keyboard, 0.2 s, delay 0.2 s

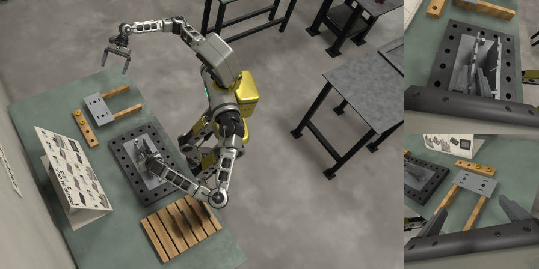R -282 1498 1250, -27 64 -72, -94 0 34, 108. L -94 1586 790, -37 71 60, 85 0 53, 17. Base. Camera 1658, 10 86 51, 99 -12 0

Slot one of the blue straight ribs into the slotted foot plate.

L> d3 r16 s6
